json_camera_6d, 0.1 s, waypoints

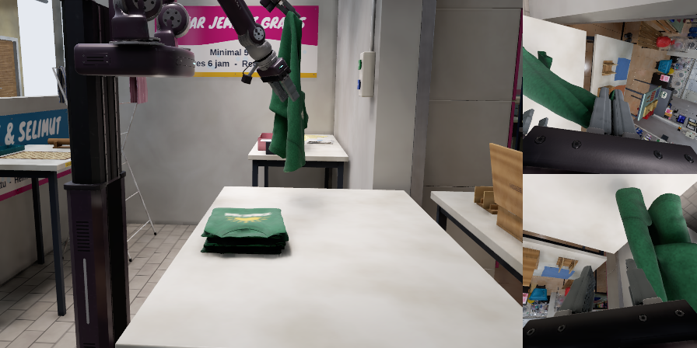R 86 -244 1540, 52 73 45, -58 -10 81, 45. L 115 -529 1653, 74 65 17, 67 -70 -23, 7. Base. Camera 400, 1 -98 -18
{"right": {"position": [0.086, -0.244, 1.540], "rotation": [-0.634, 0.680, -0.368, -0.576, -0.098, 0.811], "gripper": 0.045}, "left": {"position": [0.115, -0.529, 1.653], "rotation": [0.029, -0.289, 0.957, 0.671, -0.704, -0.233], "gripper": 0.007}, "base": [0.000, 0.000, 0.000]}

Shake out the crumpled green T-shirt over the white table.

{"right": {"position": [0.086, -0.245, 1.540], "rotation": [-0.630, 0.682, -0.372, -0.577, -0.090, 0.812], "gripper": 0.045}, "left": {"position": [0.115, -0.529, 1.653], "rotation": [0.029, -0.290, 0.957, 0.671, -0.704, -0.233], "gripper": 0.004}, "base": [0.000, 0.001, 0.001]}
